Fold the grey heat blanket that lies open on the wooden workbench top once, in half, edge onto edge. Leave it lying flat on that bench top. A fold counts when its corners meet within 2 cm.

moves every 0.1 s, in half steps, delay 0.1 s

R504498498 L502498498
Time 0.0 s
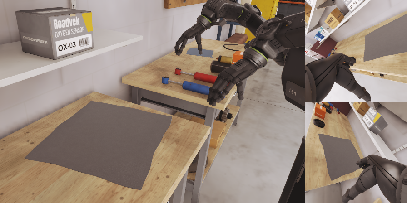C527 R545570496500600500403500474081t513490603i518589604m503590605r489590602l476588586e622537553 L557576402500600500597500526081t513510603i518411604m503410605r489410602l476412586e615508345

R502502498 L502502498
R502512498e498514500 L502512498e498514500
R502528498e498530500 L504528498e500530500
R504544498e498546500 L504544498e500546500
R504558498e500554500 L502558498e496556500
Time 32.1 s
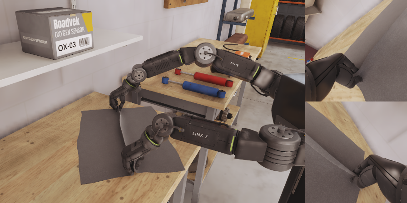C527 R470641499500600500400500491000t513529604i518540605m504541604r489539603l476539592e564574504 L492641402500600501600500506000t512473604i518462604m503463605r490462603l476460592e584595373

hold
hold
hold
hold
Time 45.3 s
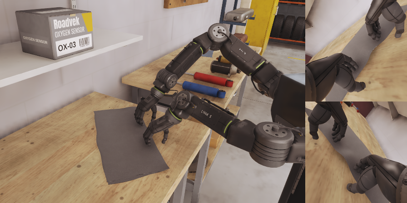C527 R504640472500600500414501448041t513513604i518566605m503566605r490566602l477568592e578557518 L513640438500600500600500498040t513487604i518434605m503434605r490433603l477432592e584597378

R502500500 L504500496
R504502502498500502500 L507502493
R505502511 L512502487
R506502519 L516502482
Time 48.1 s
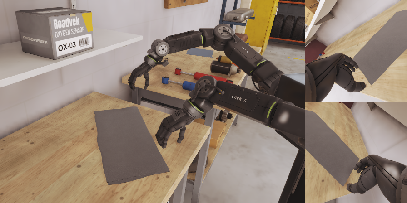C527 R495616506501600501406501465040t513513604i518566605m503566606r490566602l477568592e588560532 L521616405500600501599499515040t513487604i518434605m503435605r490433602l477432592e595568350

hold
hold
hold
hold
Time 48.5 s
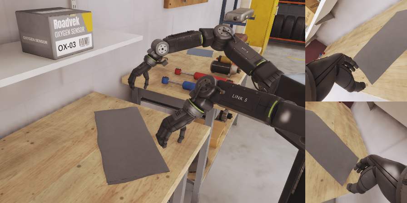C527 R495616506501600501406501465040t513513604i518566605m503566606r490566602l477568592e588560532 L522615405501600500599499515040t513487604i518434605m503435605r490433602l477432592e595567350

hold
hold
hold
hold
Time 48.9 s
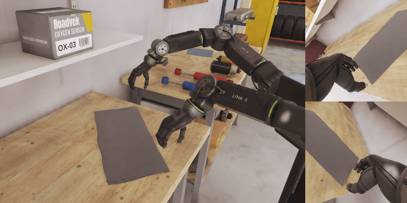C527 R495616506501600501406501465040t513513604i518566605m503566606r490566602l477568592e588560532 L522615405501600500599499515040t513487604i518434605m503435605r490433602l477432592e595567350

hold
hold
hold
hold
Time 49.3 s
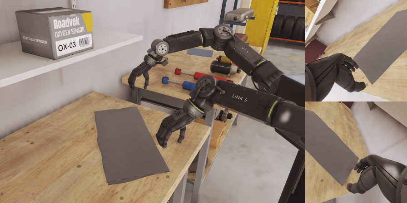C527 R495616506501600501406501465040t513513604i518566605m503566606r490566602l477568592e588560532 L522616405501600500599499515040t513487604i518434605m503435605r490433603l477432592e595567350

hold
hold
hold
hold
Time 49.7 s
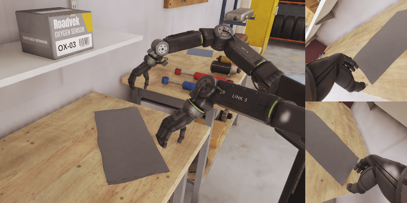C527 R495616506501600501406501465040t513513604i518566605m503566606r490566602l477568592e588560532 L522616405501600500599499515040t513487604i518434605m503435605r490433602l477432592e595567350

done
